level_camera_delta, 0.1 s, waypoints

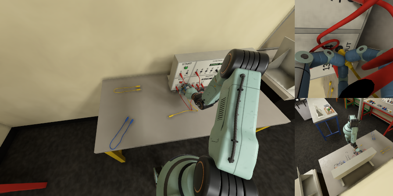R 296 696 597, -25 45 86, -22 84 -50, 6, tips 0 -6 130, 12 4 134, -12 5 134. Base. Head -9 54. Camera 762, 0 81 58, 100 0 0

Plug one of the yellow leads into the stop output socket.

R498500505500499500494t500500498i489497491m511496491 B500500500 E501500
